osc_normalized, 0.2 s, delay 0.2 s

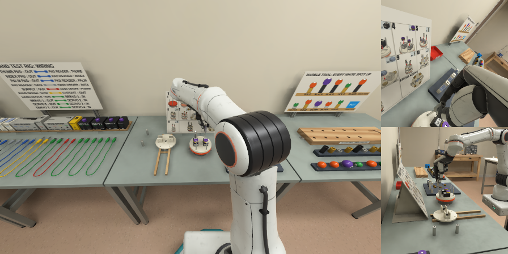R 644 76 143, 3 -5 -100, 30 -95 5, 0, tips 21 52 177, 22 83 178, 9 64 89, -15 60 79, -31 60 72. Base. Camera 28 158 620, 78 1 -62, 1 -100 0

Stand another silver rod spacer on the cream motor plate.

[-0.003, -0.004, -0.149, 0.006, -0.023, -0.005, 1.00, 0.000, 0.000, 0.000, 0.000, 0.000, 0.000, 0.000, 0.000, 0.000, 0.000, 0.000, 0.000, 0.000, 0.000, 0.000, 0.000, 0.000, 0.000]
